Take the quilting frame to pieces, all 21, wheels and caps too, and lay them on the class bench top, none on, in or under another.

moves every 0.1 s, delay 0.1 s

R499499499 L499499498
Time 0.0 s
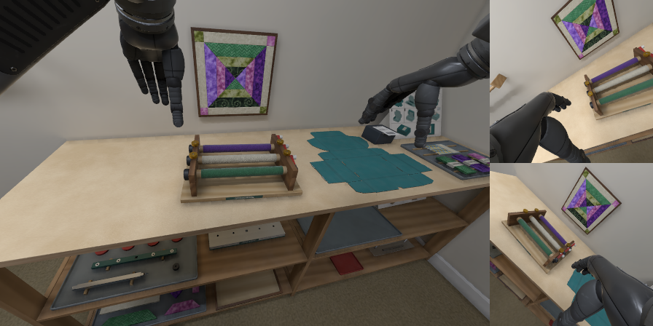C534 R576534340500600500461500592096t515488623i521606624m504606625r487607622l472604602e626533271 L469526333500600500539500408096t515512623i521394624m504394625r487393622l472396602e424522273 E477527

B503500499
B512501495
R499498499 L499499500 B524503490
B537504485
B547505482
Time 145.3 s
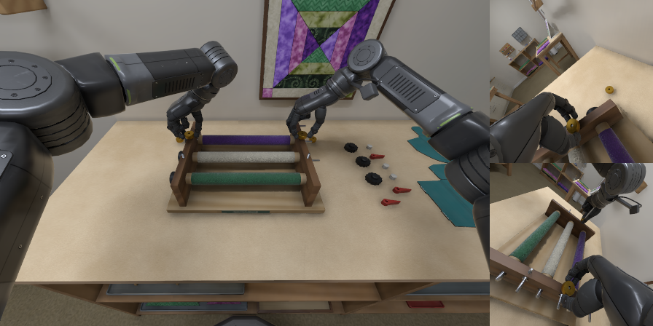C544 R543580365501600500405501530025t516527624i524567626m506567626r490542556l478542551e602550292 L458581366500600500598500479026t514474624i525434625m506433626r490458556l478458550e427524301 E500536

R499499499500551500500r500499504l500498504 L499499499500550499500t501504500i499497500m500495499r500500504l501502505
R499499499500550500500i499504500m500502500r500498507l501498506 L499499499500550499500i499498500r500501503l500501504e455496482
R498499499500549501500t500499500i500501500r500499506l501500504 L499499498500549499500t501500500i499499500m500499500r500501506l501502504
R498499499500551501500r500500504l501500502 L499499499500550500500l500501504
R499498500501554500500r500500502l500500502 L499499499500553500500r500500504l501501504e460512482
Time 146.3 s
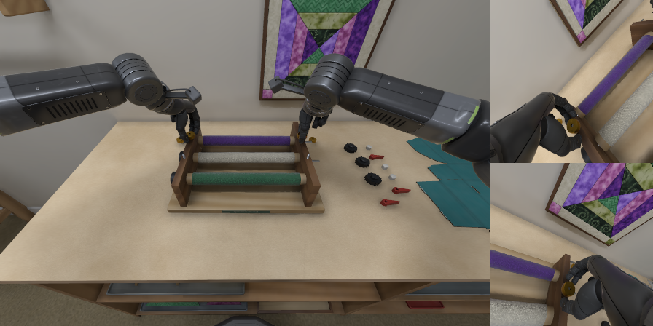C544 R543581366499600500540500591034t515522624i524571626m506571626r490540565l478540558e597541295 L458581366499600500469499405033t515477624i524429625m506429625r490460566l479461559e394531287 E500536

R500500498499546499500e458489517 L501498500500547499500e503536511
R500500498499549499500e453476513 L501498499500549500500e514545518
R500499499499551500500t500503500i500496500m500496500e448470510 L500500499500551500500t500497500i500502500m500502500e527543524
R500498499500554500500t500505500i500494500m500494500e441473508 L499500499500554500500t500495500i500504500m500508500
R501498498500552500500i500494500e442486507 L500500498500552500500m500509500
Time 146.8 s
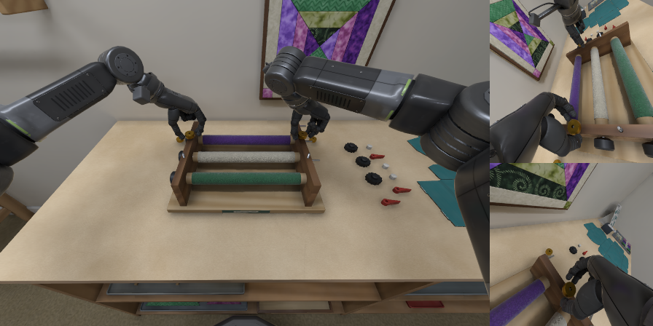C544 R543581365500600500595500530032t515523624i524570626m506570626r490540566l479539559e576532302 L458580366500600500408500460032t515477624i524430625m506429625r490460566l479461559e398548293 E500536

R501496498500535500500t500504500i500494500m500494500 L502497498500535499500t500496500i500504500m500504500
R501498498500515500500t499500500i500498500m500499500 L502498498500516500500t500499500i500504500m500499500
Rt501510497i499495498m500494497r500500499l500500499 L501498498t499500500i500504500
Rt502521493i498491497m499490495r500500497l500500498 Lt500495499i500501500m500503499
Rt503529490i498487496m499486494l501500497 Lt501483495i499505498m500508497r500500498l500499498
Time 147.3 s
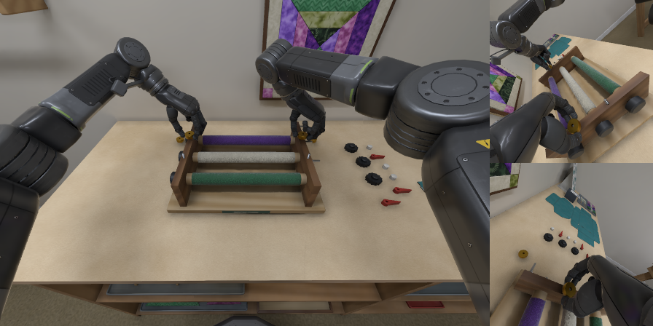C544 R543581365500600500598500480023t515526624i524564626m506565626r490540566l479539559e561529304 L458581365500600500400501510025t515474625i524435625m506434625r490460566l479461559e410549300 E500536

R501498499500488500500t502519494i499492497m500491496r500500497 L501499499500488501500t502484496i499504499m500507498r500500497l501500497
R501498499500466500500r500500497l501501497e527486493 L501499499500466501500t501484495i499506498m500507497l501499497
R501498499500450500500r500500497 L501498499501450500500t502480494i499508498m500509497r500500497l501499497
R501498498500446500500t502519494i498491497m500490496r500500497l500500498e544484485 L501499499501446500500r500500497
R502498499500449501500t501522493i498489497m499489496r500500497l500500498 L501499499500448500500t503478493i498510497m499511496l500500498
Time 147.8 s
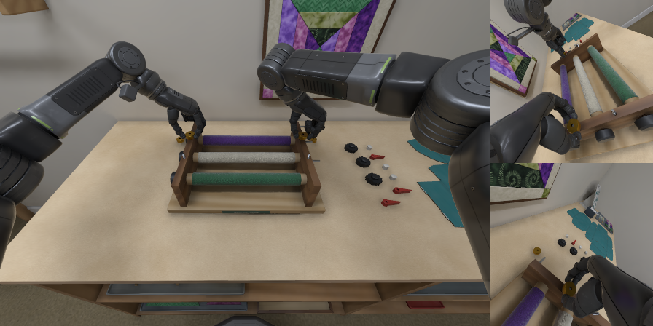C544 R543581365501600500596500529021t516528624i524564625m506565625r490540561l479540555e575523300 L458581366499600500407500462021t515472624i524436625m506436625r490460562l479460556e397549293 E500536

R502498499500450501500t501523492m499488495l500500498 L501499499500449500500t503475491i498511496m499512495r500500497l500500498
R502498499500451501500t501526491i498487496m499487495r500501497l500501498e542499482 L501499499501450500500t503473490i498512496m499513495l500500498
R501498499500450501500m500488495 L501499499501450500500r500499497l500499498e501494501
R501499499500449501500l500501499 L501499499500448500500l500499498
R501498499501449501500r500501499l500501499 L501498500500448500500r500499498
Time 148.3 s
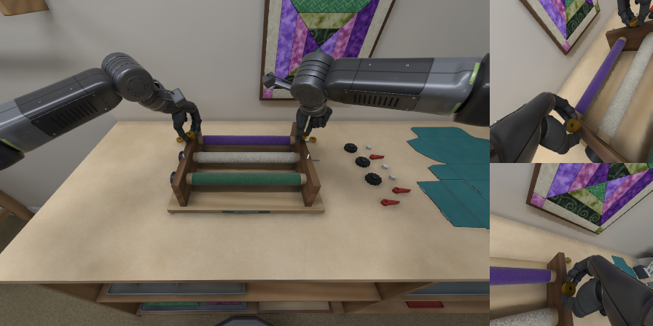C544 R543581365500600499546501589020t517529624i524564625m506564625r490541557l479540552e592522293 L458581366499600500462500408020t515471624i524436625m506436625r490459558l479460553e392545289 E500536

R501499499501451501500 L501498500500450500500
R501499499500452501500e523518489 L500498499500451500500e518495511
R501499500500454500500t500525490r499501499 L500498499500453500500t504473490r500499499l500499499e535490519
R501498500500455500500 L500498500499453501500
R501498500500455501500e503532507 L500498500499454501500e543492518
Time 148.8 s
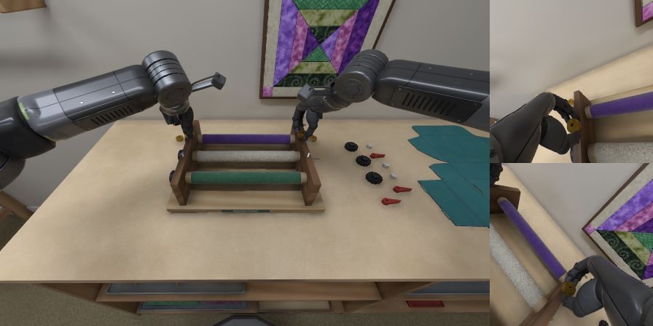C544 R542580365501600500462501593020t517529624i524564625m506564625r490542556l478541551e606529285 L458580365501600500546500411020t515471624i524436625m506436625r490458556l478459551e404540296 E500536

R501498500499453501500e494546515 L500499499500452501500e545485515
R501498500499451501500e482548522 L500499499500450501500e549474511
R501499500499448501500 L500499498499448500500e556471509
R501499500499446501500 L499499498499446500500e559480506
R500498499499453501500t499515496i498491498m500492497 L500498499500453500500t502484495i499507498m500508497e554491504
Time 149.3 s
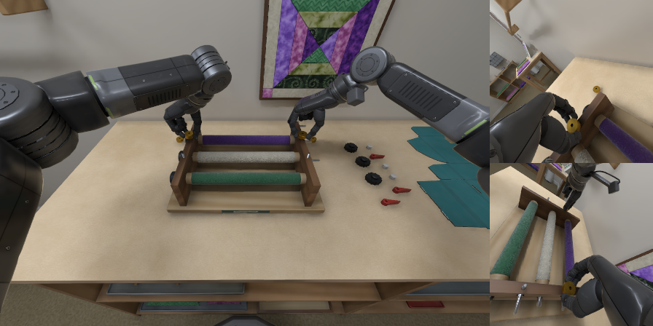C544 R543581365501600501403500525020t517529624i525564625m506564625r489542556l478541551e597548296 L458581366500600500599500485020t516471624i524436625m506436625r490458556l478458551e433529304 E500536

R500498499499473501500t499502500i500498500m500498500 L500497499501473500500t500497500i500501500m500501500
R500498499499498500500t499499500i500500499m500501500 L500497498500499500500t499501500i500499500m500499500
R500498499499527499500t499498500i500501500 L500498498500527500500t500502500i500499500m500499500
R501499498499546499500t499498499i499501499m500502499 L500499499500546500500t500502500i500498500m500498500e460483490
R500500497500553500500t500498500i499502500m500502500 L499499498500553499500t500502500i500498500
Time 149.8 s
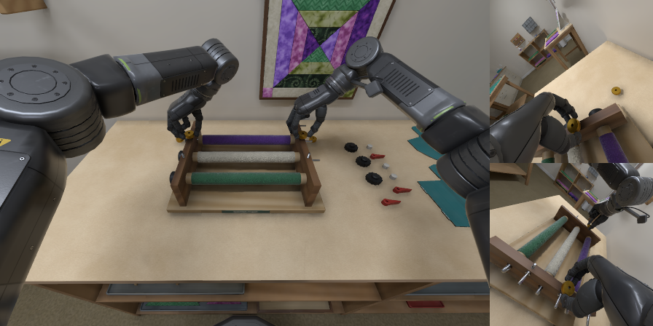C544 R543580365500600500400500506024t517527624i525567626m506566626r489542556l478541551e594548297 L458580365500600500600500503024t515473624i524434625m505434626r490458556l478458551e436527303 E500536

R499499498500552501500t500496500i499504500m500505500r500499502l500499501 L499499498500551499500t500504500i500496500m500496500r500501502l500501502e455487484
R499501499500552501500t499497501m500505500r500499504l500499503 L499500499500550499500i499497500r500501504l500501503
R499500499500551501500m500503500l501497504 L499500500500549500500m501497500l501502506
R498498499500549501500r500499506l501499505 L499498500500549500500r500501506l501501503e458504483
R498498499500551500500t499500500m500499500e491492506 L499499499500551499500
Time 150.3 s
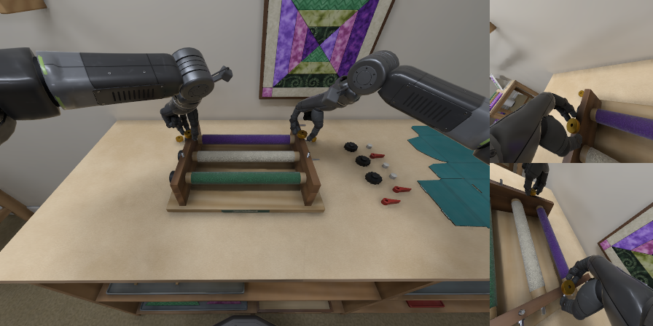C544 R543580365501600500443500582033t516523624i524571626m507572625r490541559l478540554e608543287 L458580365500600500565500424033t515477624i524430625m506429626r490459559l478459554e413522295 E500536

R499498499500552500500i500499500r500500504l500500503 L499499498500552499500i500499500r500501504l501501503
R499500499500551500500r500500502 L499500498500549499500l500501504e466516484
R500499500500549500500r500500502l500500502 L499499500500548499500r500500502
R499499499500548499500 L499498500500547499500
R500501499499546499500 L499501499499545499500
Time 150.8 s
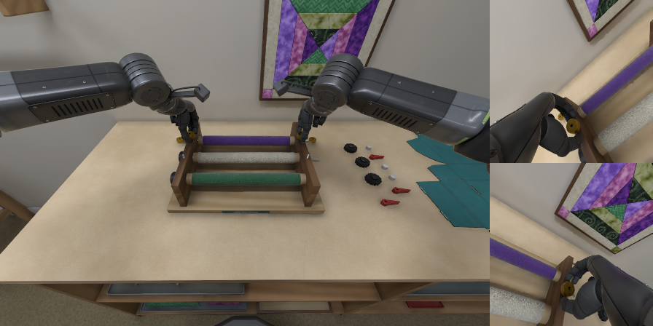C544 R543581366499600501534500594033t515523624i524570626m507571625r490540565l478539559e597539295 L458581366499600500474500403034t515477624i524429625m506429626r490460565l479461559e394531287 E500536

R500500499499546499500l501500501e459493520 L500499500500545499500
R500500499499547500500e457490517 L501498500500547499500e503538511
R500499498499549500500e452481514 L500498500500549500500e515547520
R500499498499552500500t500504500i500495500m500496500e447475510 L500500499500551500500t500496500i500504500m500505500e529543526
R501498498499555499500t500505500i500494500m500495500e440479509 L500500499500555500500t500495500i500505500m500506500
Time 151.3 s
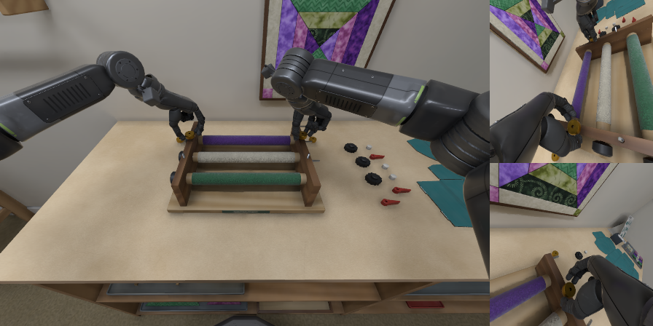C544 R543581365499600500592500538032t515523624i524570626m507571625r490540566l479539560e575531302 L458580366499600500412500453033t515477624i524429625m507429626r490460566l478461559e398548293 E500536

R500497499500552499500i500494500m500495500e444495507 L501499498500552499500m500506500
R500498498500533500500t499500500i500495500m500495500 L502498498500534500500t500496500i500505500m500506500
R501500498500512500500t500506499i499496499m500497499 L502498498t500501500i500505500m500501500
Rt501516495i498492497m499492496r500500498l500500498 Lt500493498i500502499m500503498
R500499498t503527490i498488495m499489494r500500497 L500498498500500500500t501481495i499506498m499507497r500500498l501500498
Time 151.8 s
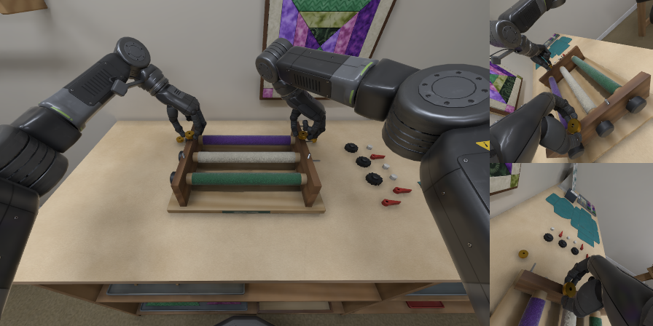C544 R543580365500600500598500480023t515526625i524563626m507566626r490540566l479539560e561530304 L458581365500600500400500509024t515474625i524435626m507436626r490460566l478461559e410549300 E500536

Rt503528490i498487496m499488495l501500497 Lt503471490i498510496m499512494r500500497
Ri498486495m500488495r500500497 Lt503472490i498511496m499513494l501500497
Rr500500497l501501497 Lt503472490i498513496m500515494r500500497
Lt503473490r500500497l500500497
R501498498500495500500t502526490r500500497l500500498 L502498498500495501500
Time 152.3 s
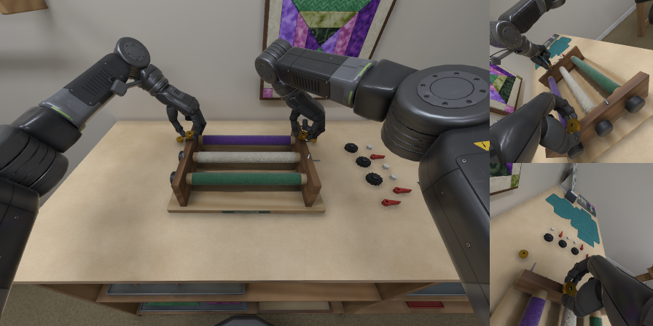C544 R543581365500600500598500481020t516529624i524563625m506565625r490540562l479539556e561530304 L458581365501600500400501509020t515471624i523436625m506436625r491460562l479461557e410549300 E500536

R501498498500475500500l500500498 L501498499500475501500m499514494r499500497l500499498
R501498498500455501500r500501497l500500498e539482489 L501498499500455501500t503472489l500499498
R502498498500447501500 L500498498501446500500r500499497l500499498
R502499498500447500500r500501498l500501498 L501499498501447500500
R502499499500450500500e542494484 L501499498500450500500
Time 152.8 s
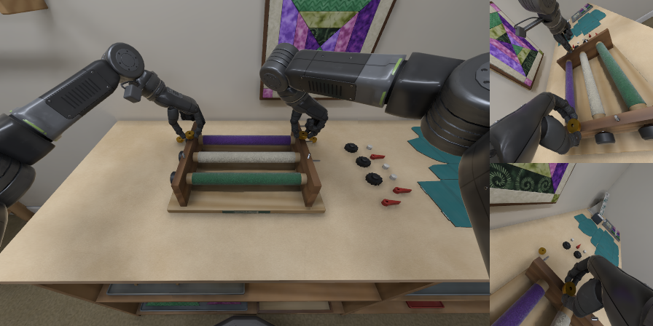C544 R543581365500600500595500531020t516529624i524563625m506565625r490541558l479540553e574525300 L458581366499600500409499460020t515471624i523436625m506436625r490460558l479460553e398550293 E500536

R502498499500451501500 L501499499500451500500r499499499l500499499
R502499499500451501500t501526490r500501499l500501499 L501499499500451500500
R502499499500449501500 L501499499500448500500
R502499499500447500500e540513480 L501499499500447501500t503473490r500498499l500499499
R502499499501448500500t500526490r499501499 L501498499500448501500
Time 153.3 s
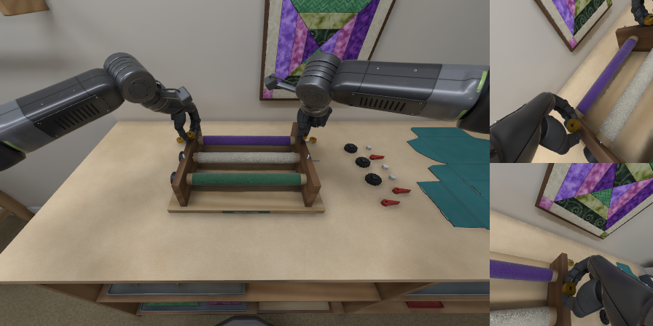C544 R542581365500600499537501593020t516529624i524563625m506565625r490542556l478542551e595526292 L458581366501600499472500404020t515471624i523436625m506436625r490459557l478459552e393544289 E500536

R502499499501450501500 L501498499500449501500
R502499500500451501500 L501499499500450501500
R502499500500453501500 L501498499500453502500
R502498500500454501500 L501498499499454501500
R502498501500454501500e495530511 L501499499499453501500e544488517
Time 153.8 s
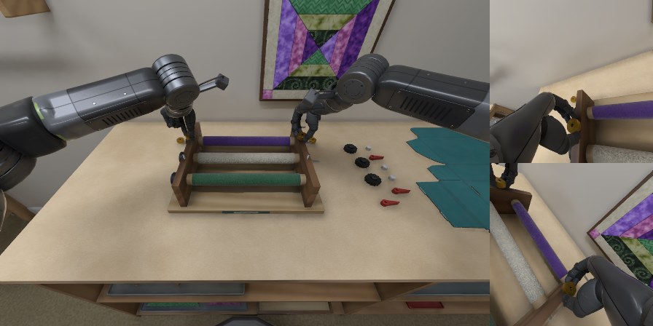C544 R542581365501600500452501588020t515529624i524563625m506565625r489542556l478542551e607535287 L458581366501600501555500417020t514471624i523436625m506436625r490457556l478458551e407541298 E500536

R501498501500452500500e484540519 L501499499499451501500e549475513
R502498501500449501500e472540526 L500499499499449501500e555470508
R502499501500447501500 L500498499499446501500e560477507
R501499501500449501500t500520494i498489497m500491497 L500498498499448501500t503479493i499510497m499511496e560488505
R500498500500466500500t500507498i499496499m500497499 L500497499500466500500t501493498i500503499m500504499
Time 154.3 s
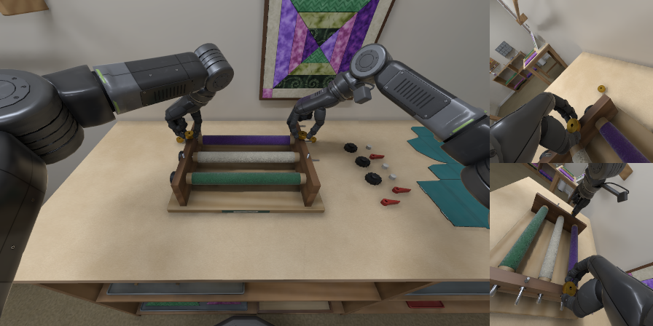C544 R542581365500600500402500521020t516529624i524563625m506565625r489542556l478542551e598549295 L457581366500600500599500488020t514471624i523436625m506436625r490457556l478458551e430530304 E500536

R500498500500489500500t499499500i499500500m500500499 L500497499500489500500t500501500i500499500m500499500
R500498500500519500500t499499500i500501500m500501500 L500498498500519500500i499499500m500499500
R501499500500542500500t499498500i500501500m500501500 L500498498500541500500t501502500i499498500m500499500e465481491
R501499499499552500500t499498499i500501499m500502500 L500498498500551500500t500502500i500498500m500499500
R500499498500553501500t500495500i499504499m500505500r500499502l500499501 L499498498500552500500t500505500i500495500m500495499r500501501l500501501
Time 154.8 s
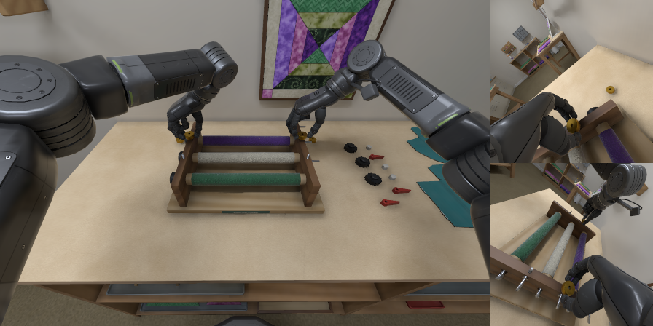C544 R543581365501600500402501519025t516527624i525567626m507567625r489542556l478542551e597550295 L458581366500600500600500490025t515473624i523433625m506433626r490457556l478458551e433526302 E500536

R499500499500551501500t500496500i499504499m500505500r501497503 L499500499499550499500r500500503l501502504e456492484
R499500499500550501500t500498501i499504500r500499506l501498505 L499499500499549499500t500503500r500501504l500501503
R498499499500549500500i500501500m500500501r500499504l501499504 L499499499500548500500i501500500m500499500r500503504l501502505
R498498499501551500500m500499500r500500503l501499506 L499499499500550499500t501500500i500501500m500501500r500502505l500500503
R498499499500553500500r500501504 L499499498500553499500r500500504l500500503e458514482
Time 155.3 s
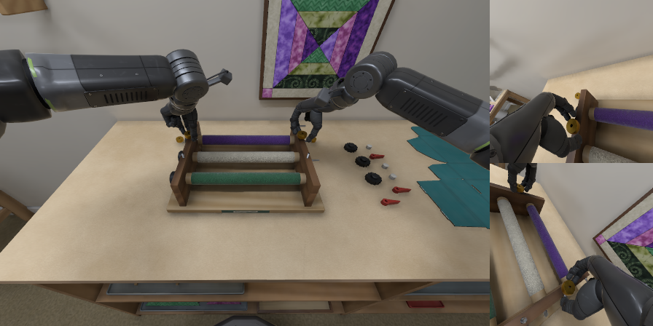C544 R543581365500600499453501588034t515523624i524572625m507572625r490541561l478540555e608545288 L458580366499600499555500416034t514478624i524429625m506428625r490459560l478460555e410522294 E500536

R499499500500552500500l500499504 L498499499500552499500r500500504l500500502
R499498500500550500500r500500502l500500502 L499499499500549499500r500500502e472516486
R500499499500548499500r500500502 L499500500500547499500r500500502
R500499499500547499500r500499501 L500499500500546499500r500500501l501500501
R500500499499547499500 L500499500500545499500
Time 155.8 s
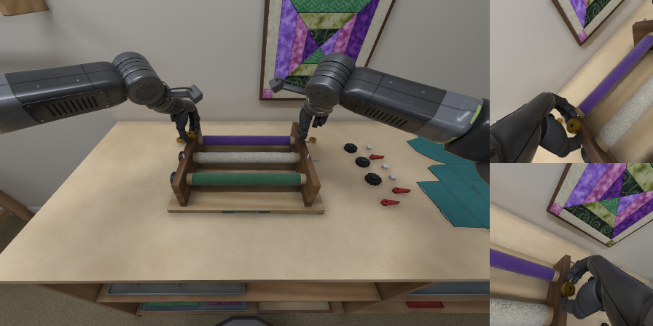C544 R543581366499600500539500592033t515523625i524571625m507571625r490541565l478539560e598540295 L458581366499600500470500405033t515478624i523430625m506429625r490460565l478460558e394530287 E500536

R500500499499547500500e458492518 L500499500500546499500e502537511
R500500498499548500500e455479514 L500499499500548500500l500501501e513546519
R500499498499550500500t500503500i500498500m500498500e449471510 L500500499499551500500t500498500i500503500m500502500e526545524
R500498498499553499500t500506500i500493500m500496500e442474508 L500499499499553500500t500493500i500505500m500505500
R501498499500554500500i500491501m500496501e441490509 L501500498499554499500t500491500
